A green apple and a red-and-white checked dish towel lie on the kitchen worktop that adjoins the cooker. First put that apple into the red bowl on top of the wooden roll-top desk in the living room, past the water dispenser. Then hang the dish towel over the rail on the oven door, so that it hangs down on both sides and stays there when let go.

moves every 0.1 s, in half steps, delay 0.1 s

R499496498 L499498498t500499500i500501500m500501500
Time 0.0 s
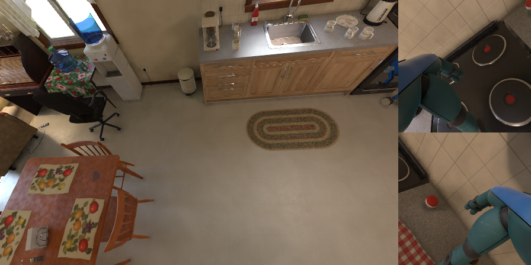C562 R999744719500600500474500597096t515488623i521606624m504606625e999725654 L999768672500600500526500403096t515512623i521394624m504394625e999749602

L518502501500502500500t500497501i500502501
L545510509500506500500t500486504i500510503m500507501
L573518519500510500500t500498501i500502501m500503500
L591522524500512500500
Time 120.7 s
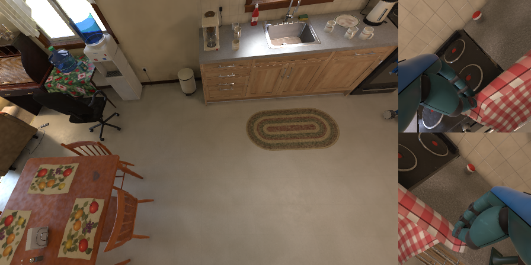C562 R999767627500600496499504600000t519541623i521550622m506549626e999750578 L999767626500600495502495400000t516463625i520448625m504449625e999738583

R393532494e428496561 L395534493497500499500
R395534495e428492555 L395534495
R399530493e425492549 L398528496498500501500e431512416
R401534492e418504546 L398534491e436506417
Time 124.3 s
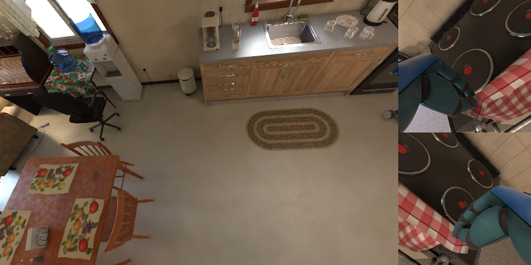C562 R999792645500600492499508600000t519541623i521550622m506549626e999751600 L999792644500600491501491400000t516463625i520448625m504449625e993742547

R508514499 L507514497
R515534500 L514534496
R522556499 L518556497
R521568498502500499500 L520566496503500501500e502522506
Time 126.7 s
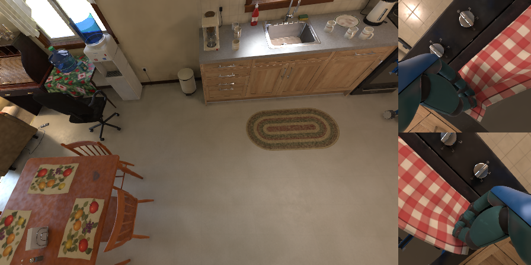C562 R999867616500589546499454589000t519541622i521550623m506549626e999796577 L999867615500588547501547412000t516462624i521447626m506448626e999800499

hold
hold
hold
Rt499516493i499495497m499494495 Lt502477490i499514493m499505496
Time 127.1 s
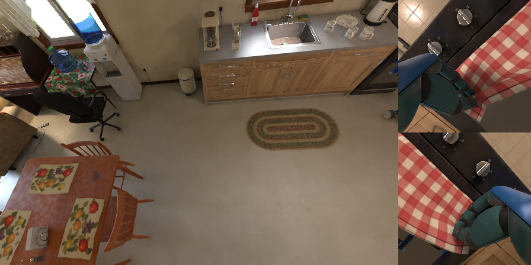C562 R999868616500588547499453588000t519541622i521550623m506549626e999796577 L999868615499588547501547412000t516462624i521447626m506448626e999800499

Rt497497500i500510502m498512501 Lt500497497i500496499m499491499
Rt496480502i501518502m499520500 Lt499516500i501481501m499479501
Rt496474503i500523503m500523500 Lt500521501i501480500m500483500
Rt498479502i500521502m500518498 Lt500520501i501483500m500486500
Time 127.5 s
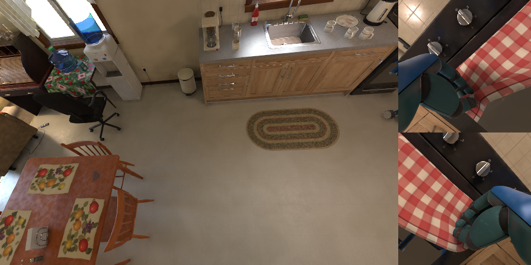C562 R999867616500588547499453588017t516531624i521563624m504563626e999796577 L999867615499588547501547412019t515469624i521435626m504434626e999800499

Rt500492500i500509501m500510499 Lt500509500i500493499
Ri500501500m500503500 Lt500502500i500498500
Lm500499500
Rm500499500
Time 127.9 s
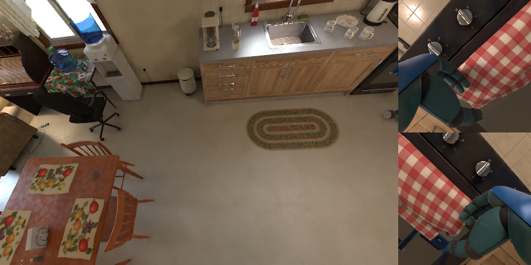C562 R999867616500588547499453588043t515518624i521576626m504576625e999796577 L999867615499588547501547412043t515482624i521424626m504425625e999800499

Li500501500
hold
hold
R503486477498500501500 L501486478498500501500
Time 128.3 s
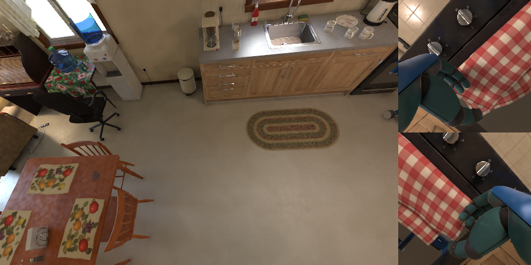C562 R999867616500588547499453588042t515518624i521575626m504575625e999796577 L999867615499588547501547412042t515482625i521425626m504425625e999800499

R503474455494500502500 L501472456496500500500
R504458437490500502500 L501456436492500501500
R503446431489500500500e514490513 L502444429489500500500
R502440434488498498500e508486514 L503440431487500501500
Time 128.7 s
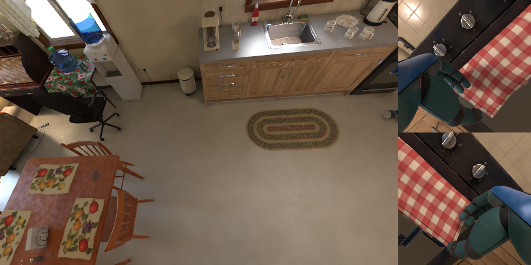C562 R999862606499591542499458591042t515518624i521575626m504575625e999795578 L999861605499590543501543410042t515482625i521425626m504425625e999789492

R503444442488500498500e507490510 L502444445489500500500
R504450453489500500500e505494507 L503452455489500500500
R501460462491500499500e500496504 L504460463491500499500
R502476480 L504474479
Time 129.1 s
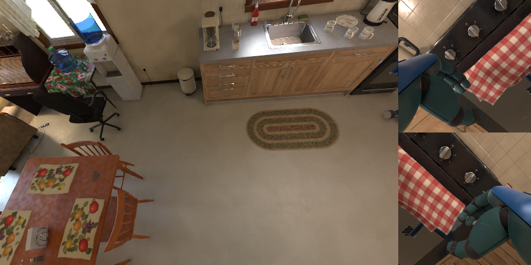C562 R999851595499594535498465594042t515518624i521575626m504575625e999793580 L999851594499593536501536407042t515482625i521425626m504425625e996774489

L502490490
hold
hold
hold
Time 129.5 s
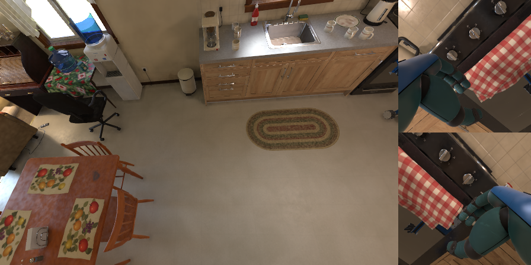C562 R999849593499594534498466594042t515518624i521575626m504575625e999793580 L999849592499594535502535406042t515482625i521425626m504425625e996773489

L502496499
R501496497
hold
hold
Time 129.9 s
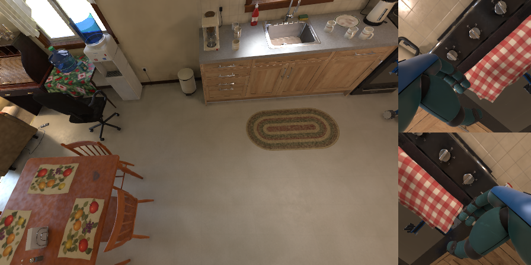C562 R999849593499594534498466594042t515518624i521575626m504575625e999793580 L999849592499594535502535406042t515482625i521425626m504425625e996773489

hold
hold
hold
hold
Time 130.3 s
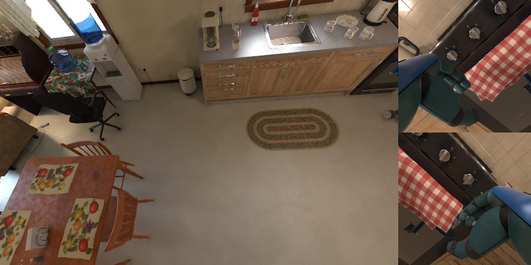C562 R999849593499594534498466594042t515518624i521575626m504575625e999793580 L999849592499594535502535406042t515482625i521425626m504425625e996773489

hold
hold
hold
hold
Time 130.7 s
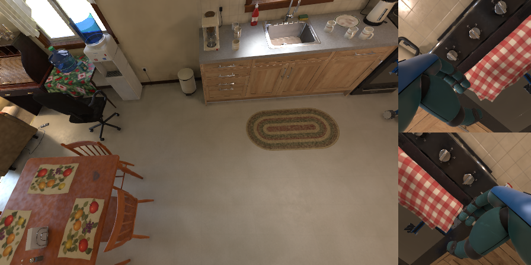C562 R999849593499594534498466594042t515518624i521575626m504575625e999793580 L999849592499594535502535406042t515482625i521425626m504425625e996773489

hold
hold
hold
hold
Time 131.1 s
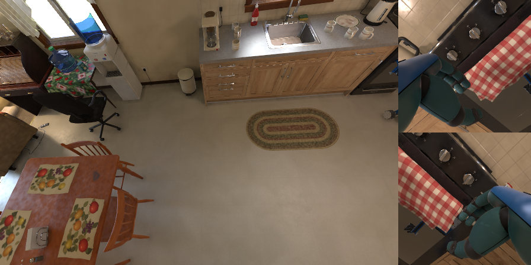C562 R999849593499594534498466594042t515518624i521575626m504575625e999793580 L999849592499594535502535406042t515482625i521425626m504425625e996773489

done
